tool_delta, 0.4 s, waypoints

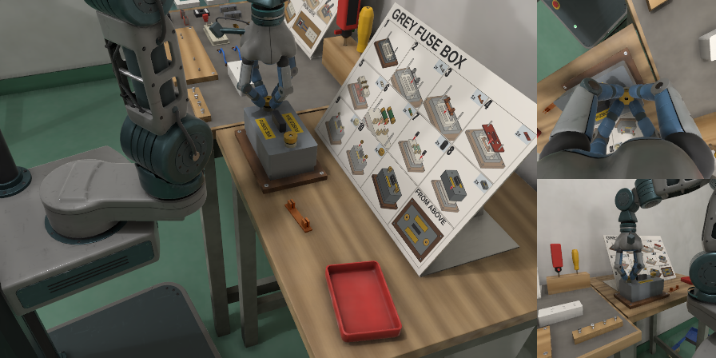R -1 530 864, 0 100 0, 81 0 59, 19, tips 0 -19 156, 19 0 156, 0 19 156, -19 0 156. Base. Camera 633, 0 65 76, 100 0 0

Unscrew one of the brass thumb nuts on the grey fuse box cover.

R499501499500500392485t500509496i487500493m500485492r514500492 B500500500
